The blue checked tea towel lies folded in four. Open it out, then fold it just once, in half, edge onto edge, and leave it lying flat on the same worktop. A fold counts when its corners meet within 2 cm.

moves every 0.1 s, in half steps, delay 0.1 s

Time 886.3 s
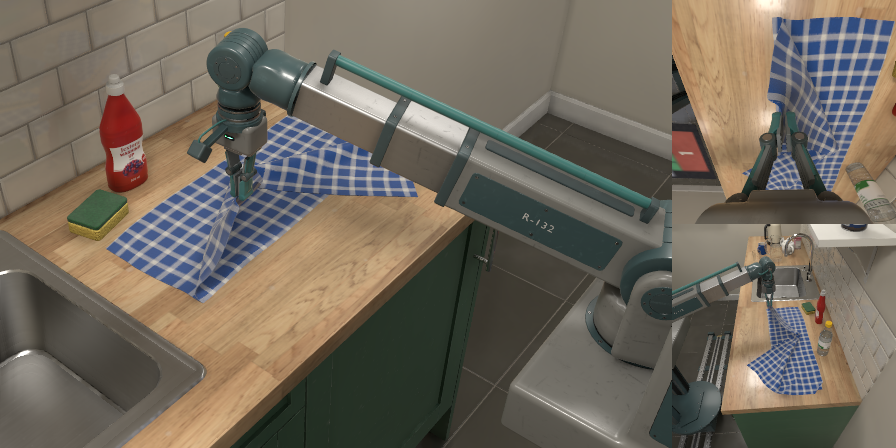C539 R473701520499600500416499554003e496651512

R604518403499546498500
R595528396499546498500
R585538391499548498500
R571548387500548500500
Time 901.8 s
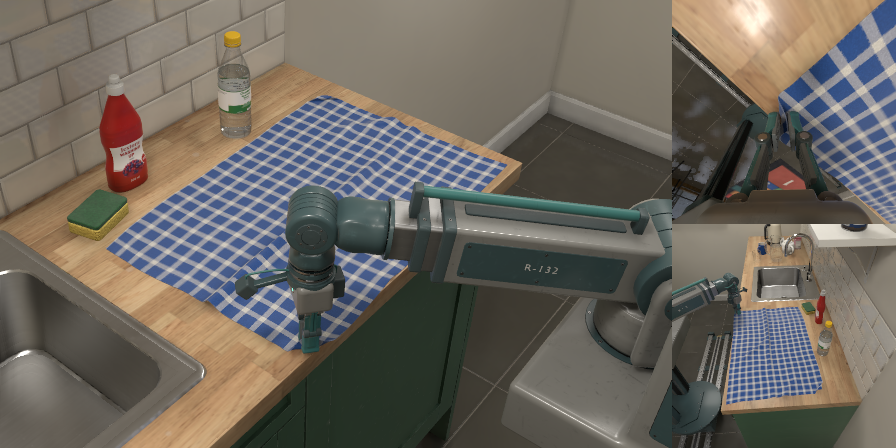C539 R500733471500600500475500597008e525678470

hold
hold
hold
hold
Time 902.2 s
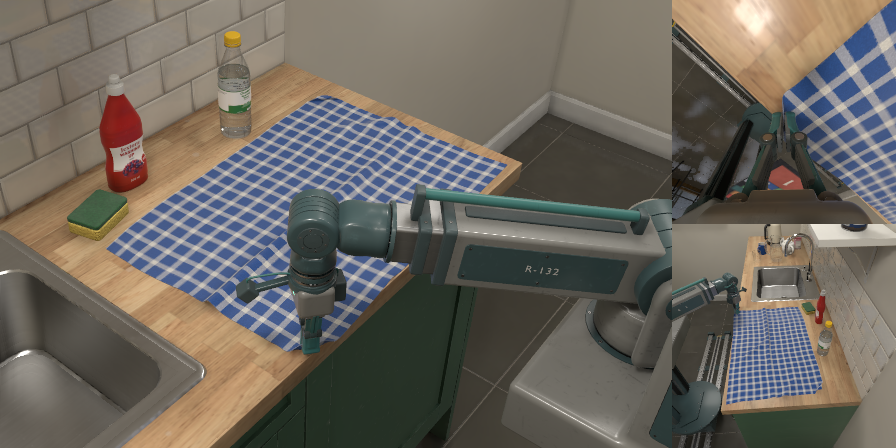C539 R500733470500600500475500597002e525678469

hold
R501476504500502500500
R502450509500506500500
R503418519500510500500
R504396526500512500500
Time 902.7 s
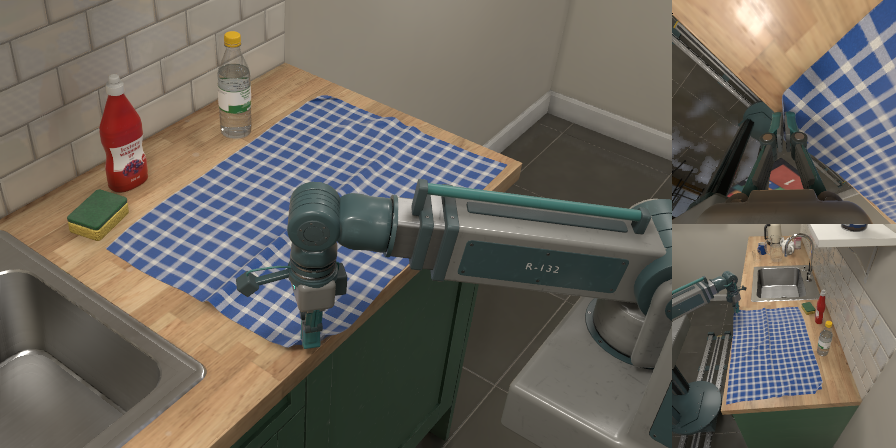C539 R500729470500600500476500597002e525676470

R505382539500512500500
R505374551500514500500
R506374567500514500500
R503376580500516500500
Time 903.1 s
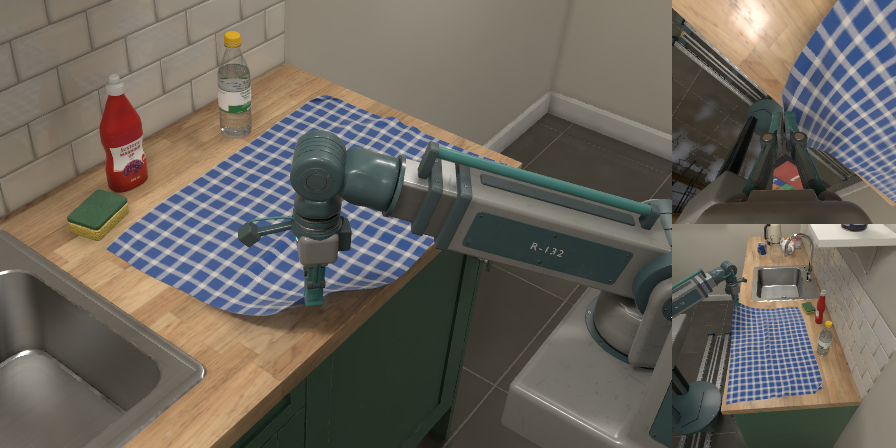C539 R501711476499600500483500599002e526662474

R501384592501516502500
R499392602501516504500
R497402612504516507500
R495414622504516510500
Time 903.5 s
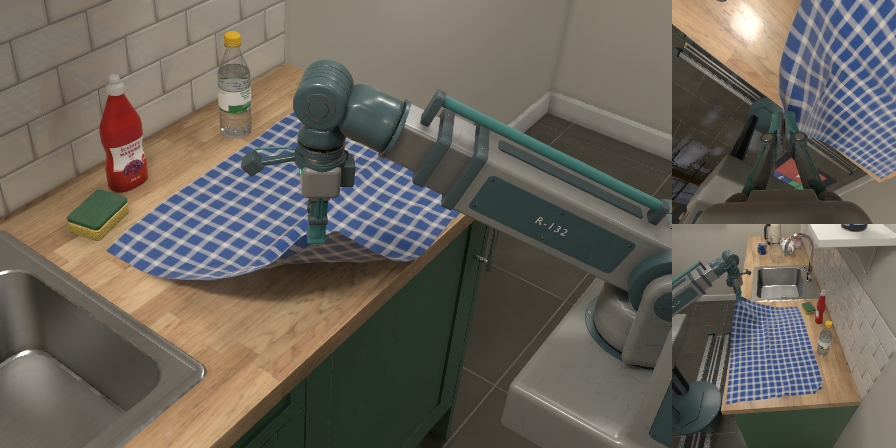C539 R501693490498600500491500600002e525647484

R494426630505516509500
R494440636504516507500
R494454641503516503500
R494468644503516500500
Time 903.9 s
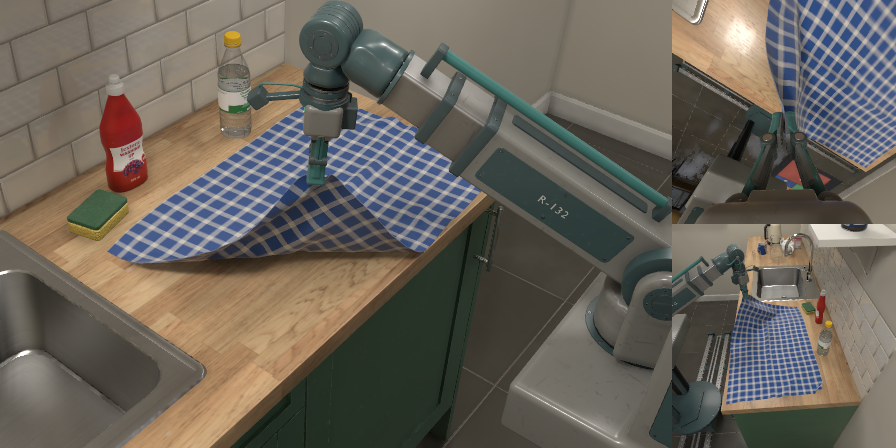C539 R500681510493600502499498600002e525637500

R493484647502516496500
R493500647499516493500
R495516646496516490500
R499526644496518490500
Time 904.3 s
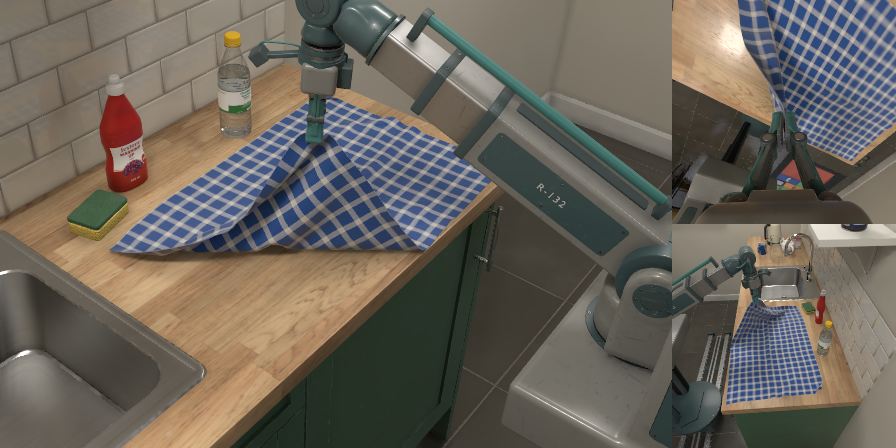C539 R499679533495600502508498600002e522633518

R514528640496524493500
R532522634499534496500
R557512626499542498500
R576504620500548500500
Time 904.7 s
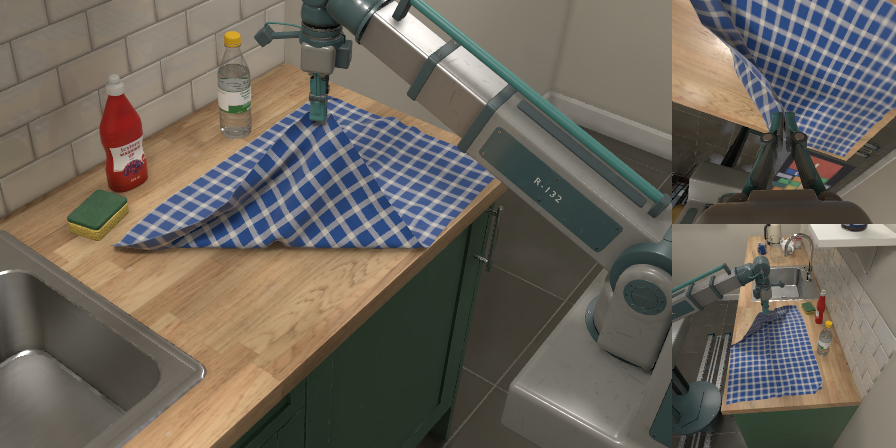C539 R501683554499600500521500598002e520635538

R591504612500548500500
R599508607502548499500
R607516600502544499500
R612522594502542499500
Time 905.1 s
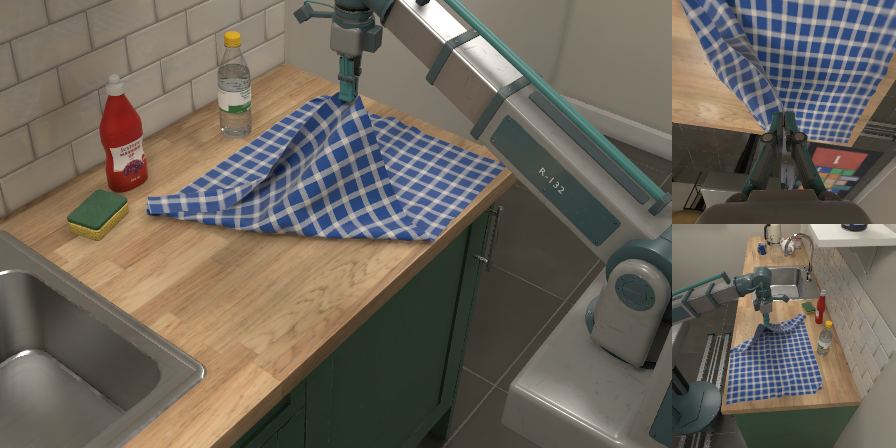C539 R514684572499600500545501589002e530636554

R615530585502540499500
R620536579502540499500
R622544569502538499500
R624550562500538500500
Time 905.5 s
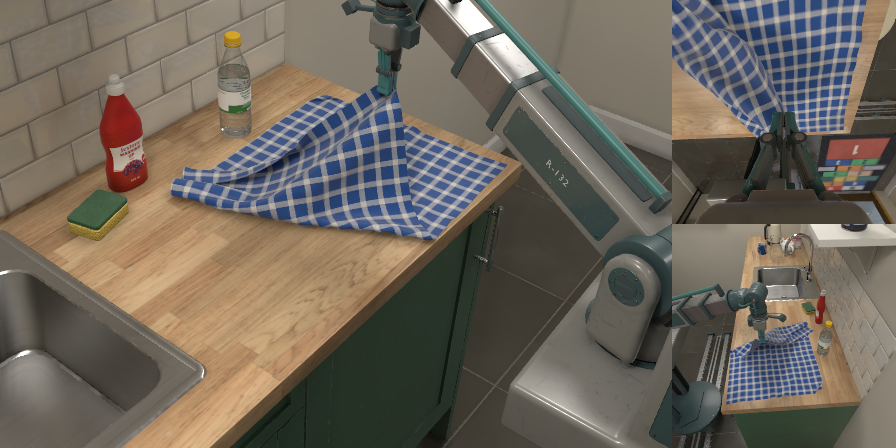C539 R532688585500600500563500577002e545639565

R626558552500538500500
R626564544500538500500
R625570534502538499500
R626576525502540499500
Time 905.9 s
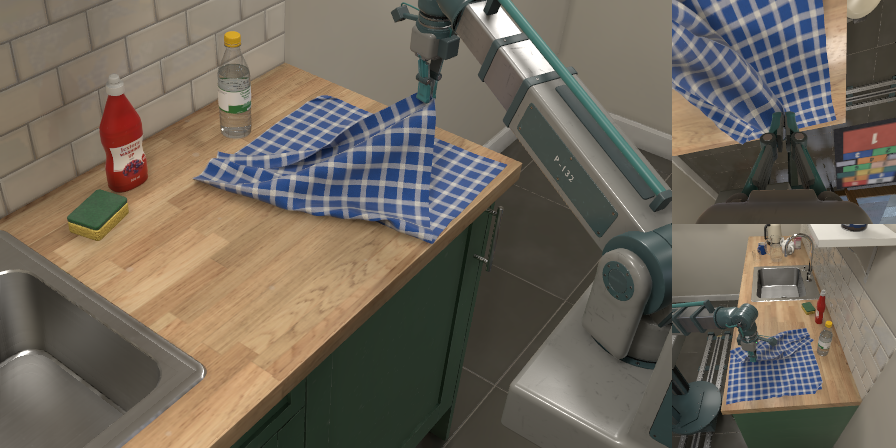C539 R551697594499600500578501563002e561647572

R624580514502542499500
R620584506500544500500
R614582496500546500500
R603580490499546498500
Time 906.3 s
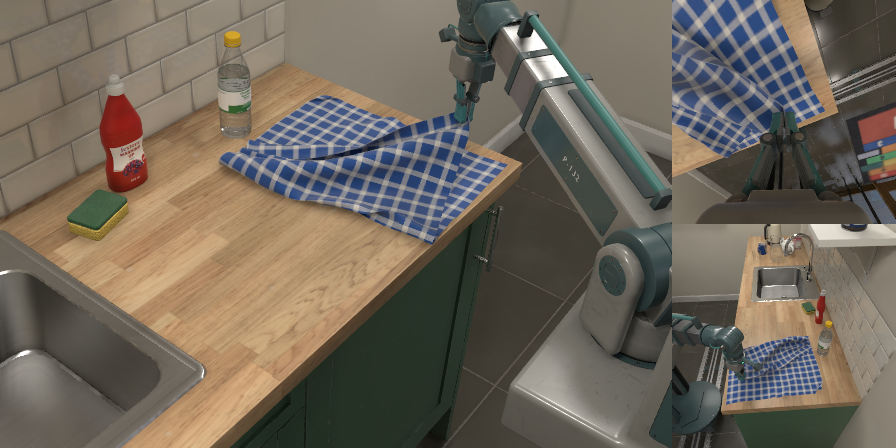C539 R570710596499600500590501544002e578657574

R587570487500542497500
R570558486500534497500
R545538490502524499500
R523520493
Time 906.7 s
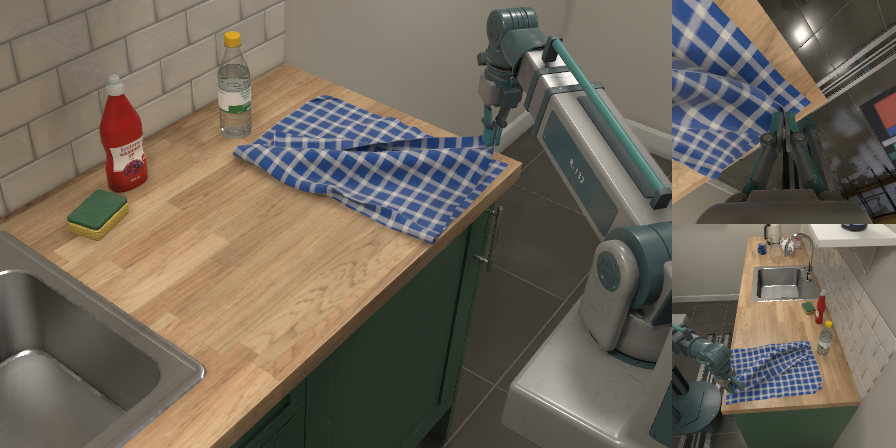C539 R584721595500600500597500524002e590667571

R509508498
hold
hold
hold
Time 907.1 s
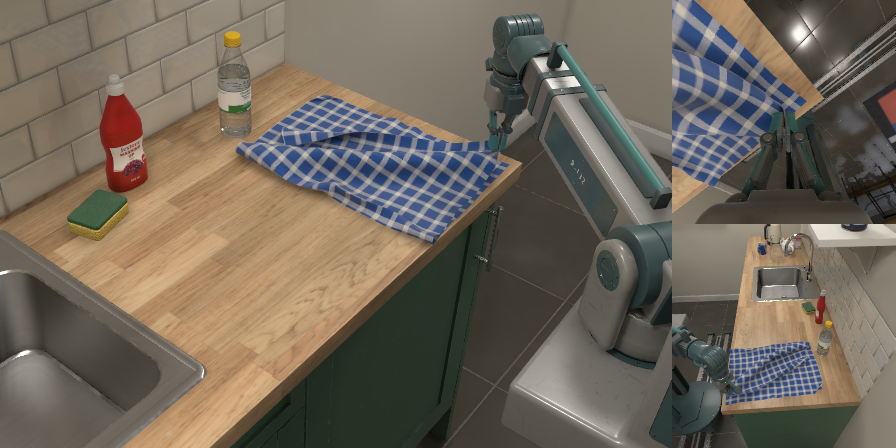C539 R586722594500600501598500520002e592669570

hold
hold
hold
hold
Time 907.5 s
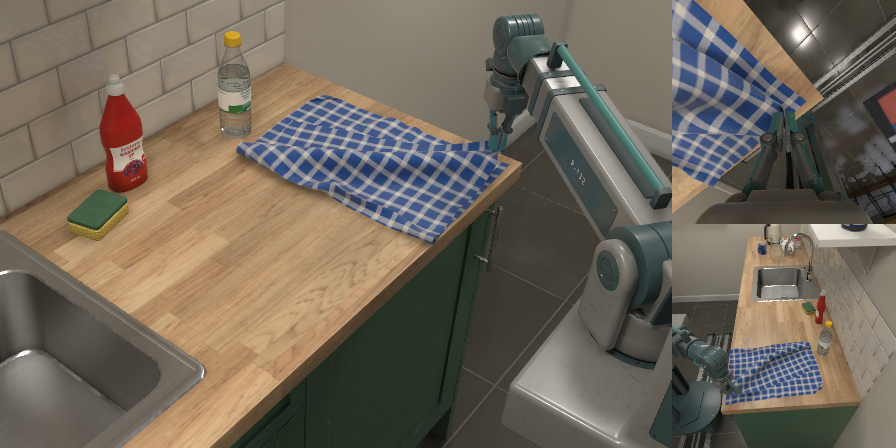C539 R586722594500600501598500520002e593669570

hold
R503520503
R505540506
R506552510
R506550510
